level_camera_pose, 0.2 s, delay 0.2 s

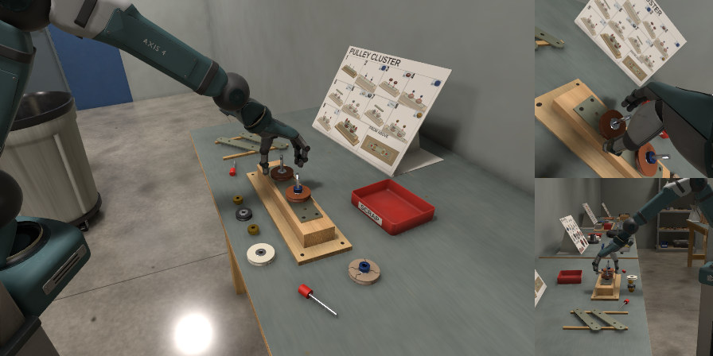R 10 410 745, 0 100 0, 91 0 42, 73, tips 16 3 124, 21 91 126, 4 90 125. Base. Camera 505, -3 51 86, 100 7 0
R503603436500600500591500542073t500500500i500500500m500500500 B500500500

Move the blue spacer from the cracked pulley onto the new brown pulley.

R503589435500600500591500541074i500501500m500501500
